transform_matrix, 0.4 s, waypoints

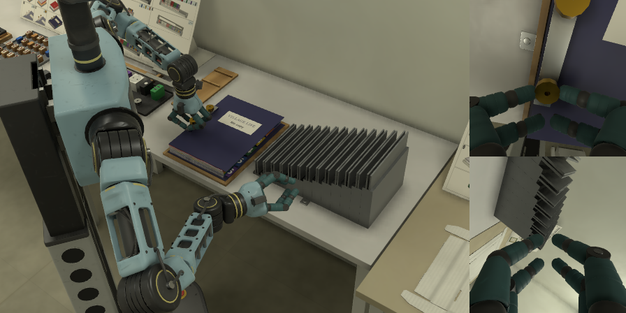R 443 -181 170, 96 23 -14, -5 65 76, 9, tips 19 -13 131, 19 13 131, -19 13 131, -19 -13 131. L 285 276 47, 0 0 -100, 76 -66 0, 19, tips 19 17 109, 19 -18 109, -19 -11 106, -19 10 106. Base. Camera 105 -1153 1211, 16 72 -67, 96 -27 -7
right matrix: -0.267 -0.047 0.963 0.443 0.727 0.647 0.233 -0.181 -0.633 0.761 -0.138 0.170; gripper: 0.009; thumb: 0.019 -0.013 0.131; index: 0.019 0.013 0.131; middle: -0.019 0.013 0.131; ring: -0.019 -0.013 0.131
left matrix: 0.656 0.755 -0.004 0.285 0.755 -0.656 0.002 0.276 -0.001 -0.004 -1.000 0.047; gripper: 0.019; thumb: 0.019 0.017 0.109; index: 0.019 -0.018 0.109; middle: -0.019 -0.011 0.106; ring: -0.019 0.010 0.106
base: 0.000 0.000 0.000

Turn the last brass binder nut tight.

right matrix: -0.266 -0.047 0.963 0.443 0.727 0.646 0.233 -0.181 -0.633 0.762 -0.138 0.170; thumb: 0.019 -0.012 0.131; index: 0.019 0.012 0.131; ring: -0.019 -0.012 0.131
left matrix: 0.663 0.749 -0.003 0.285 0.749 -0.663 0.003 0.276 0.000 -0.004 -1.000 0.047; gripper: 0.025; thumb: 0.019 0.022 0.109; index: 0.019 -0.022 0.109; middle: -0.019 -0.015 0.106; ring: -0.019 0.014 0.106
